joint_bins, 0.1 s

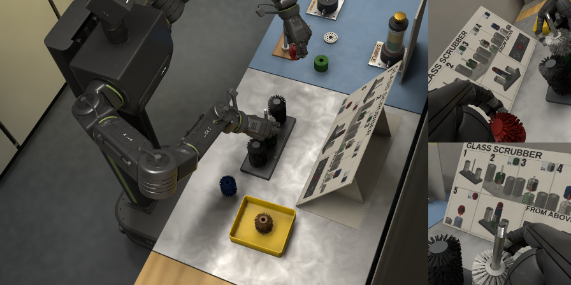R joints 103 29 -117 123 34 -50 134, 466 41 129, 0 55 -84, 100 0 0, 46, tips 12 8 104, 20 67 105, 5 67 105, -8 36 47, -18 35 43. L joints 126 78 -123 119 96 -52 3, 468 277 203, 0 0 -100, -80 60 0, 34, tips 12 -14 104, 20 -61 105, 6 -61 105, -9 -36 47, -18 -35 42. Torso joints 739. Base. Camera 889 -799 1555, -32 43 -84, 90 42 -13

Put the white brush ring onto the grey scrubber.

128 128 128 128 128 128 128 100 128 128 128 128 128 128 128 128 128 128 128 128 128 128 128 128 128 128 128 128 128 128 61 128 128 128 128 128 128 128 128 128 128 128 128 128 128 128 128 128 128 128
